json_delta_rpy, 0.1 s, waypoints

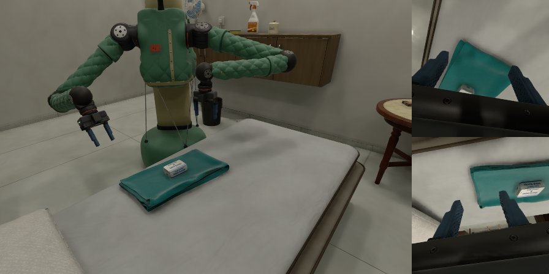R 754 -204 182, 35 42 -84, -77 64 0, 58. L 564 238 212, 1 0 -100, 53 85 1, 95. Camera 1639 200 614, -90 3 -44, 4 100 -2

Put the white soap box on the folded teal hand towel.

{"right": {"position": {"x": 0.3, "y": -0.1, "z": -0.5}}, "left": {"position": {"x": -56.9, "y": 38.1, "z": 3.7}, "rotation": {"roll": -0.1, "pitch": 0.6, "yaw": 3.7}}}
